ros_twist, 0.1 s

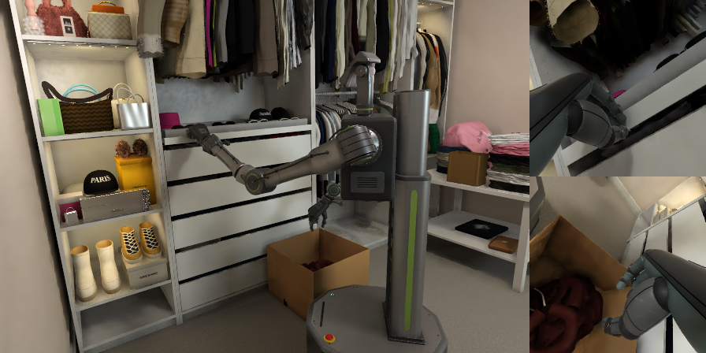R 282 -491 486, 6 -26 -96, 77 62 -12, 35, tips 18 19 148, 17 93 149, 7 51 88, -12 48 78, -25 46 71. L 877 -232 1050, 63 -64 -44, -31 31 -90, 5, tips 18 -45 148, 25 -68 150, 5 -66 149, -15 -68 145, -33 -69 130. Camera 117 1344 1222, 24 -94 -22, -97 -24 -5

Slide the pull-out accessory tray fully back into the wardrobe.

right_twist: {linear: {x: 0.000, y: 0.000, z: 0.000}, angular: {x: 0.00, y: 0.00, z: 0.00}}
right_gripper: {position: 0.035}
right_thumb: {thumb_x: 0.000, thumb_y: 0.000, thumb_z: 0.000}
right_index: {index_x: 0.000, index_y: 0.000, index_z: 0.000}
right_middle: {middle_x: 0.000, middle_y: 0.000, middle_z: 0.000}
right_ring: {ring_x: 0.000, ring_y: 0.000, ring_z: 0.000}
right_little: {little_x: 0.000, little_y: 0.000, little_z: 0.000}
left_twist: {linear: {x: 0.032, y: -0.028, z: 0.003}, angular: {x: 0.00, y: 0.00, z: 0.00}}
left_gripper: {position: 0.006}
left_thumb: {thumb_x: 0.000, thumb_y: 0.000, thumb_z: 0.000}
left_index: {index_x: 0.000, index_y: 0.000, index_z: 0.000}
left_middle: {middle_x: 0.000, middle_y: 0.000, middle_z: 0.000}
left_ring: {ring_x: 0.000, ring_y: 0.000, ring_z: 0.000}
left_little: {little_x: 0.000, little_y: 0.000, little_z: 0.000}
